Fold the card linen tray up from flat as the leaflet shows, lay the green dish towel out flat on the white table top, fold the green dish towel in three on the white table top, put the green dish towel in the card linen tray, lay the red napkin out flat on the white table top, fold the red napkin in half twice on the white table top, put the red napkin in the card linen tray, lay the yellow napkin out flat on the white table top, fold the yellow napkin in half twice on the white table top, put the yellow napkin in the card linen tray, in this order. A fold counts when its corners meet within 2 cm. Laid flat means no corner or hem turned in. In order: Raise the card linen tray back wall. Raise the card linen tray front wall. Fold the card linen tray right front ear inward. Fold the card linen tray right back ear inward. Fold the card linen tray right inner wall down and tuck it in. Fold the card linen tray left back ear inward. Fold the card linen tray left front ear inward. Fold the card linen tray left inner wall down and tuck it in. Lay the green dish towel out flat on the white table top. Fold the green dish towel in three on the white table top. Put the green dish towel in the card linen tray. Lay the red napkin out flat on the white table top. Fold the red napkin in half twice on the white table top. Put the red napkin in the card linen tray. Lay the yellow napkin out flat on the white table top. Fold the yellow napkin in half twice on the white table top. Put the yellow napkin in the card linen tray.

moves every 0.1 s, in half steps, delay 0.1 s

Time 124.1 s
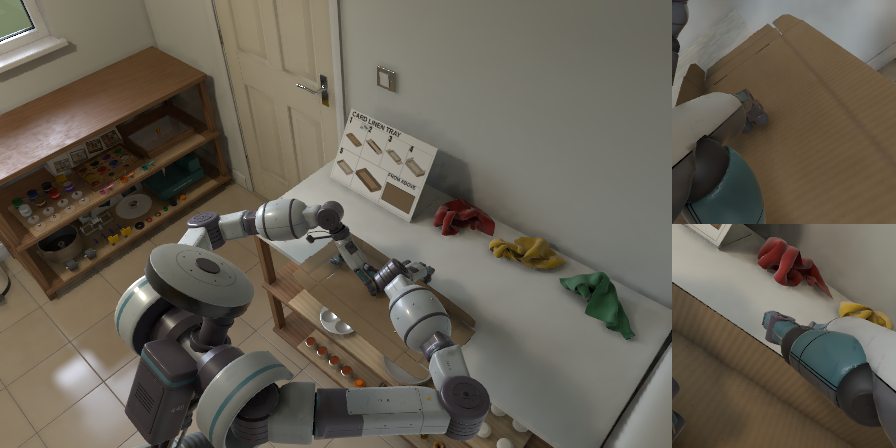C545 R540868535505600504570494571000t583618599i533604631m507605638e553810402 L492875556502600500431501573119t522546629i530340630m506337630e367838587

R486506486i500493498e500502488 Lt500494504
R486506488i499492498e500502490 Li499501500m500521510
R484508488i499492497m500499499 Lt499494505
R484512490i500491497 Lm499522511
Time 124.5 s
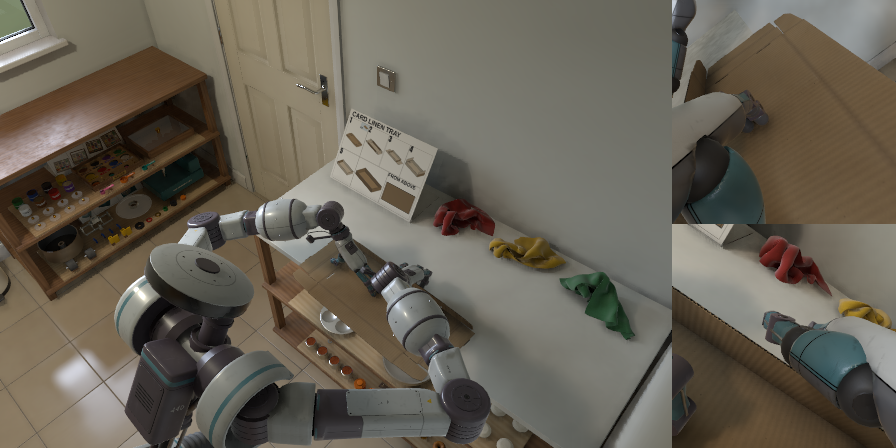C545 R537868532505600505570493571000t583618599i533604631m506606638e553809401 L492875556502600500432501573119t522546629i530340630m508337630e367838587

R484514490i500490497m501499499 Lm498523511
R484516490 Lt499493505
R485518492i500489497 Lm497524511
R487518492i501488497m500497500
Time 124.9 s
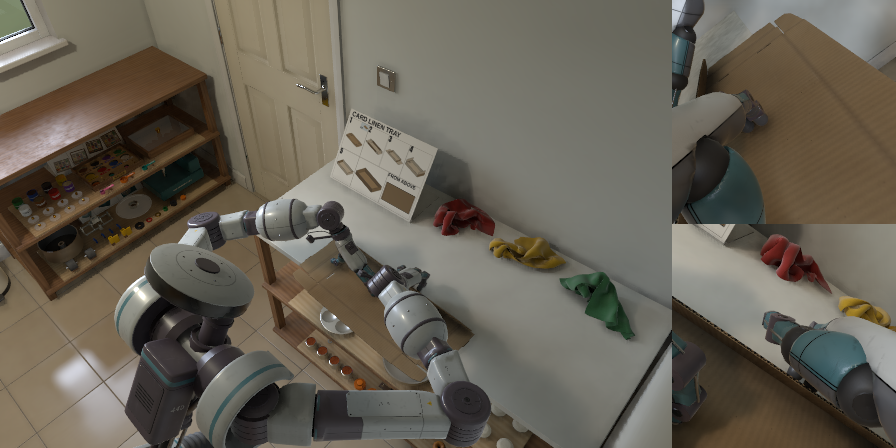C545 R535869530505600505570493571000t583618599i533603629m507607637e553810399 L492875556502600500432501573119t522546629i530341630m508337630e367838587

R489520492m500496500 Lm497525511
R489520492m500495500
R491522493i500490499m500494500 Lt499492506i501500500m497526511
hold
